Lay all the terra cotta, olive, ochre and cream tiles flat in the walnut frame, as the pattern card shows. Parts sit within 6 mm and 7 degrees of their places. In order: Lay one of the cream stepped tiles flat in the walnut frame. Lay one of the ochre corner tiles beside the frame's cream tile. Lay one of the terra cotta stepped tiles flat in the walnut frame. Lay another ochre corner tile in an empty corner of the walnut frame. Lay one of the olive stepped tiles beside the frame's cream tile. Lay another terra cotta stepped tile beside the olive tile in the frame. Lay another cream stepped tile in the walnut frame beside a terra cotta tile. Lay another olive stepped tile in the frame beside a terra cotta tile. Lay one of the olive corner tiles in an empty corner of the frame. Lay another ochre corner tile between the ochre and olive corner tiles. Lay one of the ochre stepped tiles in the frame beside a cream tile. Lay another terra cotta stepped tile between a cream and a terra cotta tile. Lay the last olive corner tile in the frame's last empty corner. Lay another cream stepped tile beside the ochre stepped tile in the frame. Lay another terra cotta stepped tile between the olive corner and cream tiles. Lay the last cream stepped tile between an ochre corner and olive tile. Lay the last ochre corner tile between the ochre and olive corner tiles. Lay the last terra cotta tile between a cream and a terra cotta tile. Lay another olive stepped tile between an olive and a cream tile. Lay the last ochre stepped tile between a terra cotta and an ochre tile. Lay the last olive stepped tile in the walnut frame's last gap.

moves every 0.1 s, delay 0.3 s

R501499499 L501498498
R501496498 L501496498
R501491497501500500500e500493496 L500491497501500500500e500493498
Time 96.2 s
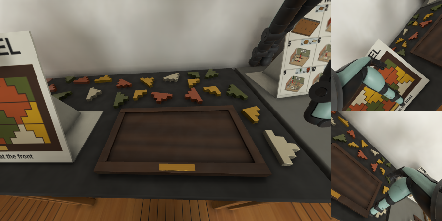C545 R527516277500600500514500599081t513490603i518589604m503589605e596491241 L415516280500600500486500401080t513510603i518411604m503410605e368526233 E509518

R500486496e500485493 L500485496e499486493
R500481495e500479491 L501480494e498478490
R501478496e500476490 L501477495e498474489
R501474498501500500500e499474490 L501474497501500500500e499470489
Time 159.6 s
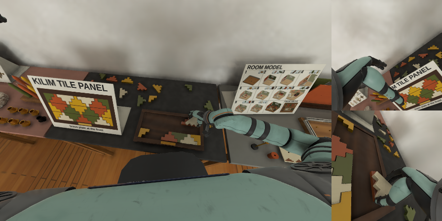C559 R538641318500600500446500584047t513509605i518569605m504569605e618590267 L400529320500600500509500400080t513510603i518411604m503410605e381502228 E495556

R478502505500528500500
R483501503500522500500
R488501501500515499500e468514497
R494500500500507499500
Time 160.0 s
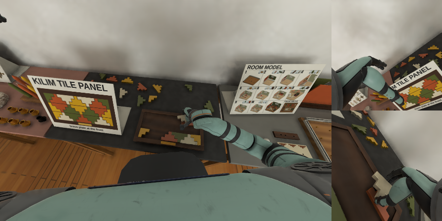C559 R527642323500600500488500599047t513509605i518569605m504569605e597610267 L400529320500600500509500400080t513510603i518411604m503410605e381502227 E495556

hold
hold
hold
hold
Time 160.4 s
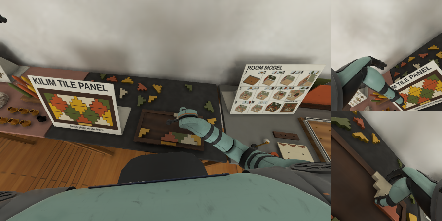C559 R522643324500600500513500599047t513509605i518569605m504569605e583617266 L400529320500600500509500400080t513510603i518411604m503410605e381502228 E495556

R500504499500502500500
R500508500499504500500
R500508500
R500507500
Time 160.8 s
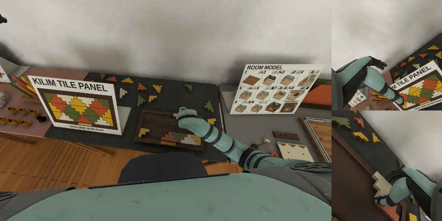C559 R522643324500600500512500599047t513509605i518569605m504569605e583617266 L400529320500600500509500400080t513510603i518411604m503410605e381502228 E495556

R501505499
R501502498
R501502497
R501502498
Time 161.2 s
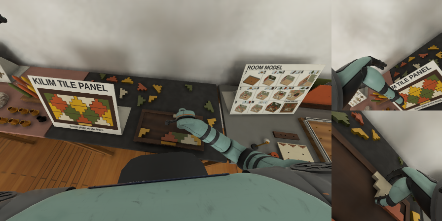C559 R521647325500600499516501599047t513509605i518569605m504569605e582618265 L400529320500600500509500400080t513510603i518411604m503410605e381502228 E495556

R501501500
R502500501t503526494i499483497m500491498
R502500500t501509500i499494500m500497500
Rt500499500i500501500m500501500
